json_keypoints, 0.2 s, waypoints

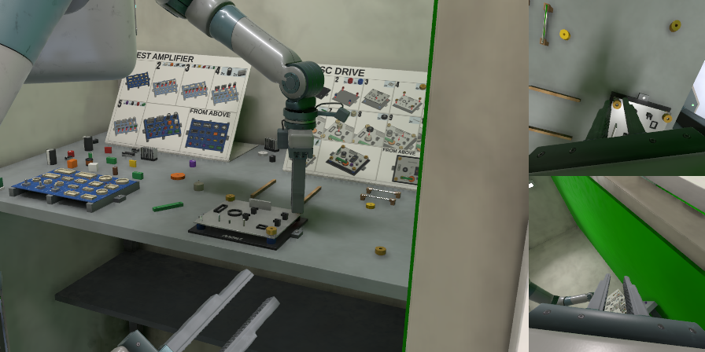R 221 -215 169, 81 36 46, 59 -43 -69, 30. L 502 338 43, -1 0 -100, -33 -94 0, 28. Base. Camera 23 -802 512, 32 89 -31, 94 -33 1
{"right": {"points": [123.8, -258.9, 113.9, 206.2, -204.5, 186.5, 235.6, -226.0, 152.0]}, "left": {"points": [502.3, 337.4, 162.6, 493.6, 315.0, 42.6, 509.5, 360.1, 42.6]}, "base": [0.0, 0.0, 0.000]}

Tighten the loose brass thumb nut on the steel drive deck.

{"right": {"points": [123.7, -258.5, 113.9, 206.1, -204.1, 186.6, 235.4, -225.6, 152.1]}, "left": {"points": [501.3, 338.1, 161.8, 509.2, 312.1, 41.9, 491.8, 363.1, 41.8]}, "base": [-0.1, 0.1, 0.000]}
